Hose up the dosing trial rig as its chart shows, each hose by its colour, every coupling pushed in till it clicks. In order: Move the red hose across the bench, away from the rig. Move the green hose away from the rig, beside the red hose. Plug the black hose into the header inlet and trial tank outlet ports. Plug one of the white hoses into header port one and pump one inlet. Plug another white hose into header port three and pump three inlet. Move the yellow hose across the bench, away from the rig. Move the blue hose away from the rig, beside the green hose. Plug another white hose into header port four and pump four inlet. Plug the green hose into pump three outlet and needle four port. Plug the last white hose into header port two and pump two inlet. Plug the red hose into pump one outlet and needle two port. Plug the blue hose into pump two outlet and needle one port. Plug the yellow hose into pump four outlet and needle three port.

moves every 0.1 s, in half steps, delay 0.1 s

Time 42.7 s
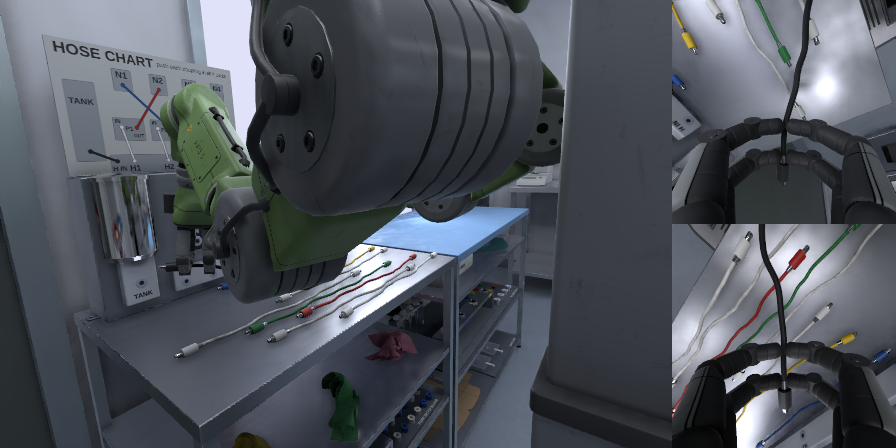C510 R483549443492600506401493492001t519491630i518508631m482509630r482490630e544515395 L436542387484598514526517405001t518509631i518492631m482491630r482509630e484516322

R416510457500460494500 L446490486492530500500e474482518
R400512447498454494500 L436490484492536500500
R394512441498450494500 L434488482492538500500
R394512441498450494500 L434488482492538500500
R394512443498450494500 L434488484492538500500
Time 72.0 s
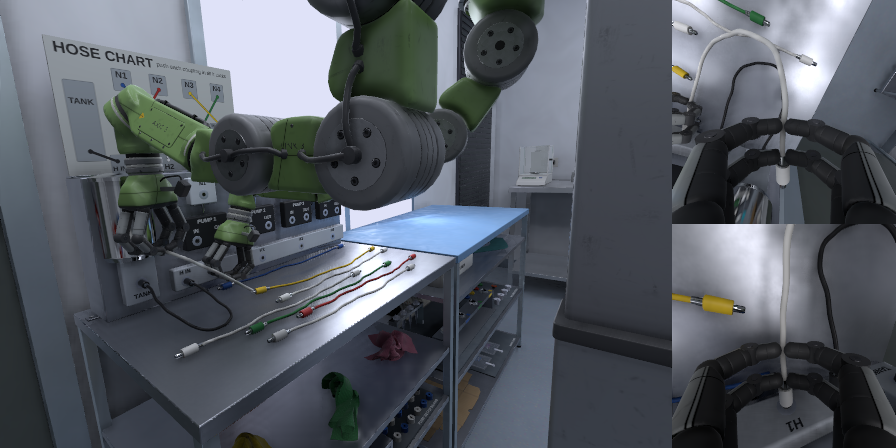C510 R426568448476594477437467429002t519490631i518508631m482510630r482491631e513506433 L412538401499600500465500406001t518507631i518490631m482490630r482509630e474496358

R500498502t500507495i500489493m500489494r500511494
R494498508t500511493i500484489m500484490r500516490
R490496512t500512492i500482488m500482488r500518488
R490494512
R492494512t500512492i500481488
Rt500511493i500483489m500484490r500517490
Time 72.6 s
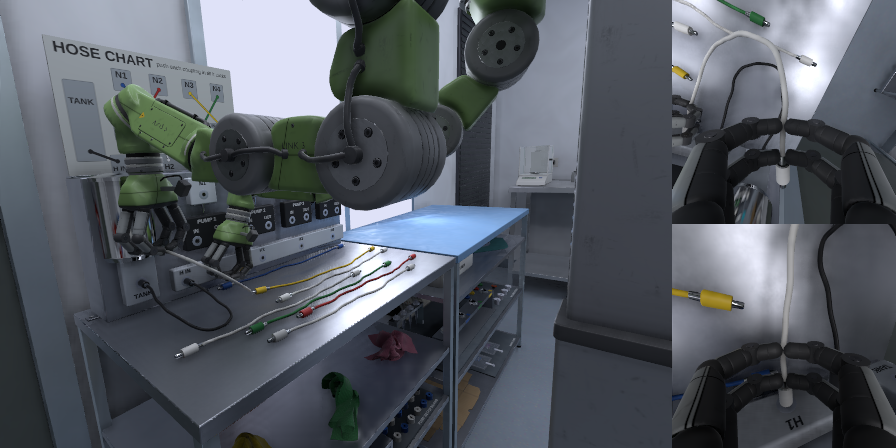C510 R424568449476594477437467429000t519491631i518508630m482509630r482491630e511506434 L412538401499600500465500406001t518507631i518490631m482490630r482509630e474496358

Rt500510493i500485490m500485491r500515491
Rt500509494i500485491m500486492
Rt500510493i500484490m500485491
Ri500485490
Rt500505496i500491494m500491494r500509494
Rt500496498i500503498m500502498r500498498
Rt500489500i500511500m500510500r500490500
Rt500489501i500513501m500511501r500488501
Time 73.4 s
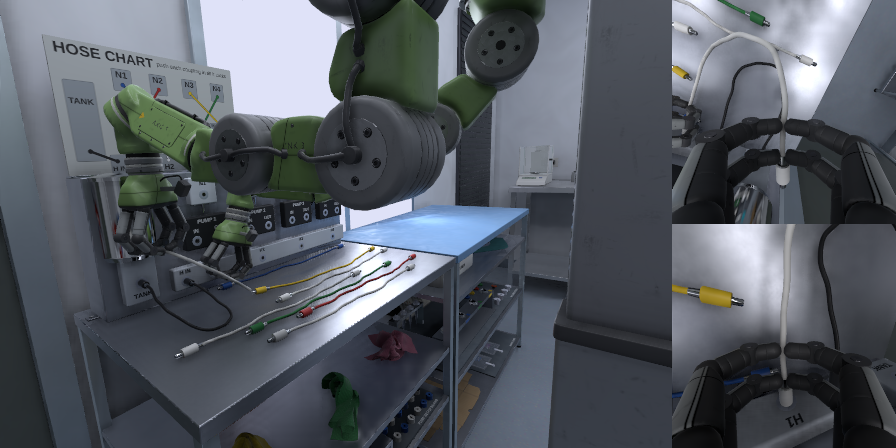C510 R424568449476594477437467429002t519490630i518508630m482510630r482491630e511506435 L412538401499600500465500406001t518507631i518490631m482490630r482509630e474496358

Rt500492501m500511502
Rt500497500r500495501
Ri500501500m500502500r500499500
Rm500499500
R504498498t500501500
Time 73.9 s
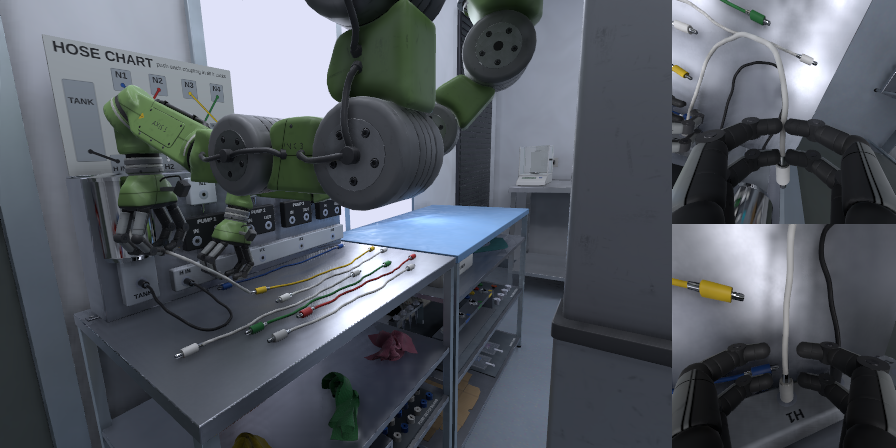C510 R423568450476594478438467429025t519479630i518520631m482522631r482480631e510506435 L412538401499600500465500406001t518507631i518490631m482490630r482509630e474496358

hold
R504498498
R506496496
R510492496
R518486496
R528472496 L506498500
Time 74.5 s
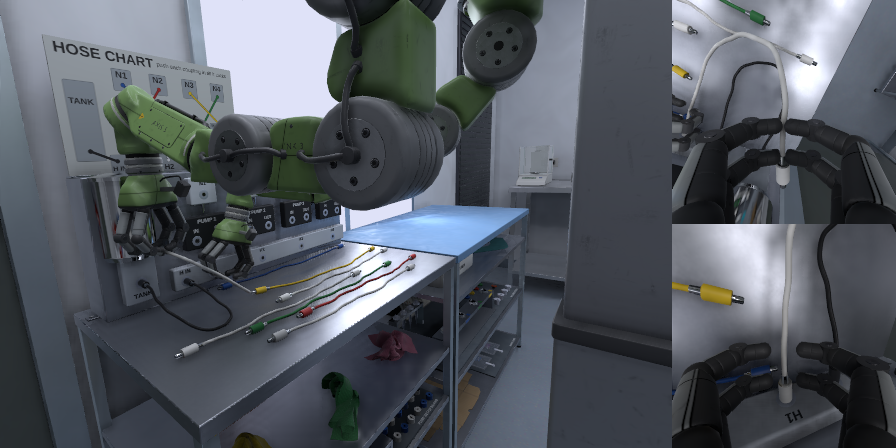C510 R424567450476594478438467429024t519480630i518520631m482520631r482480630e511507434 L412538401500600500465500406001t518507631i518490631m482490630r482509630e474496358

R540456500502502498500t500497500i500503500m500503500r500497500 L508498504500502500500
R560446506504508494500t500494500i500506500m500506500r500494500 L512498510500506500500
R578442511506512488500 L516498516500510500500
R588440515508514486500 L520498522500512500500
R592440515508514484500 L524498526500512500500
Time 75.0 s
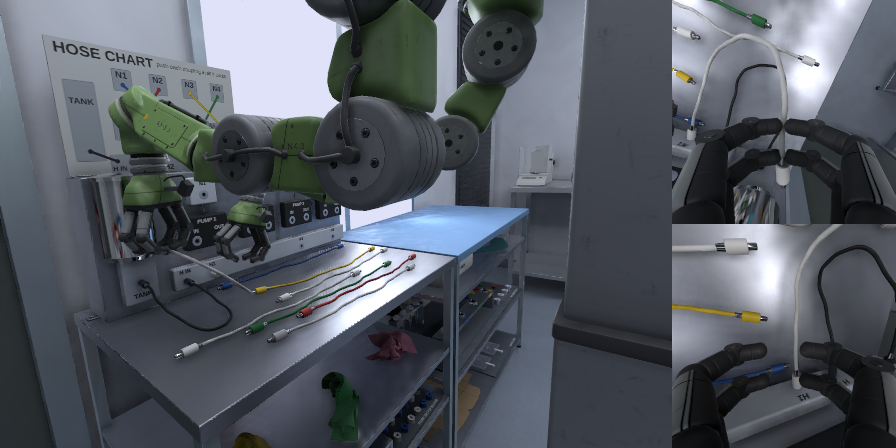C510 R437556451478596482433472432033t519475631i518525631m482525631r482476631e520513432 L414538403500600500462500408001t518507631i518490631m482490630r482509630e475496359

R594448515508518484500 L528500536500514500500
R594456513510522486500 L532502550500518500500
R598470511512526486500e550510484 L540504572500520498500
R598482509512530488500e556508478 L547506588500522498500e498500526
R592490507512532490500 L545508594498522498500
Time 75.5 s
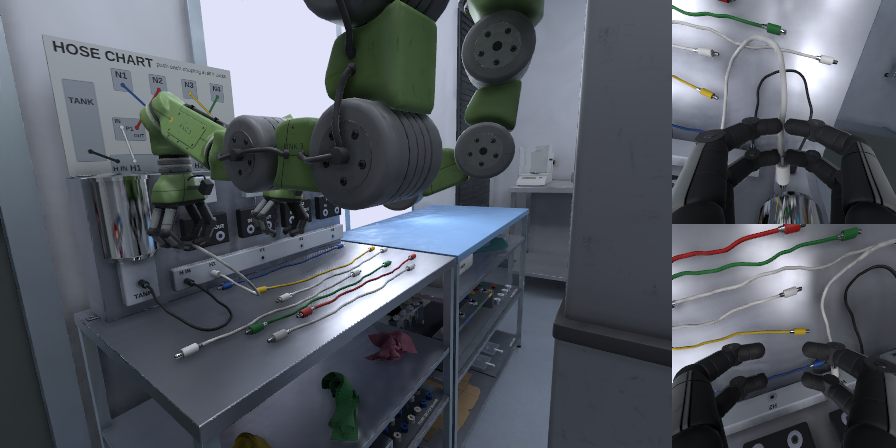C510 R463543455486599495418486444036t519474630i518526631m482526631r482474631e534515428 L422539415501600500448500414001t518507631i518491631m482490630r482509630e476496364

R586494505512530492500 L535510590498520498500
R562498504510520492500 L514518570500516500500
R534498502506512494500 L492520550502510500500
R514500500 L482520530
L482516516
